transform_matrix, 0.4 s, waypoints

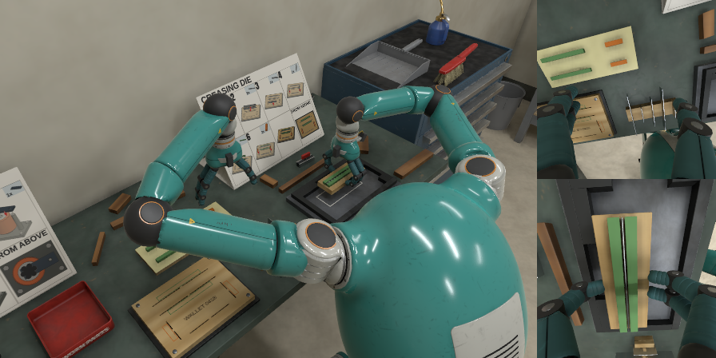R 402 -71 60, 0 0 -100, -96 -27 0, 50, tips 0 -34 133, 12 33 132, -12 33 132. L 402 291 167, 0 0 -100, 0 -100 0, 126, tips 0 75 145, 12 -74 147, -12 -74 147. Base. Camera -385 571 921, 67 -34 -66, -46 -89 -1
right matrix: 0.268 -0.963 -0.001 0.402 -0.963 -0.268 -0.003 -0.071 0.003 0.002 -1.000 0.060; gripper: 0.050; thumb: 0.000 -0.034 0.133; index: 0.012 0.033 0.132; middle: -0.012 0.033 0.132
left matrix: 1.000 0.000 -0.001 0.402 0.000 -1.000 0.000 0.291 -0.001 0.000 -1.000 0.167; gripper: 0.126; thumb: 0.000 0.075 0.145; index: 0.012 -0.074 0.147; middle: -0.012 -0.074 0.147
base: 0.000 0.000 0.000

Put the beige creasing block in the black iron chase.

right matrix: 0.268 -0.963 -0.001 0.401 -0.963 -0.268 -0.003 -0.070 0.003 0.002 -1.000 0.048; gripper: 0.035; thumb: 0.000 -0.018 0.128; index: 0.012 0.022 0.129; middle: -0.012 0.022 0.129
left matrix: 1.000 0.000 0.000 0.402 0.000 -1.000 0.000 0.290 0.000 0.000 -1.000 0.167
